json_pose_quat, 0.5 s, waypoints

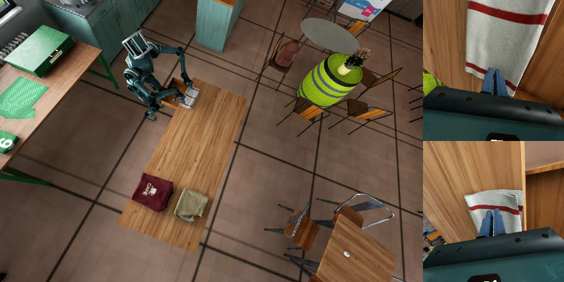R 587 -102 816, 50 0 -87, -87 0 -50, 5. L 590 131 815, 50 0 -87, -87 2 -50, 4. Base. Camera 1063 -1213 2724, 1 37 -93, 93 35 15
{"right": {"position": [0.587, -0.102, 0.816], "rotation": [0.182, -0.684, 0.683, -0.184], "gripper": 0.005}, "left": {"position": [0.590, 0.131, 0.815], "rotation": [0.185, -0.677, 0.689, -0.179], "gripper": 0.004}, "base": [0.000, 0.000, 0.000]}

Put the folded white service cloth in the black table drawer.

{"right": {"position": [0.587, -0.102, 0.810], "gripper": 0.007}, "left": {"position": [0.590, 0.131, 0.808], "gripper": 0.007}}
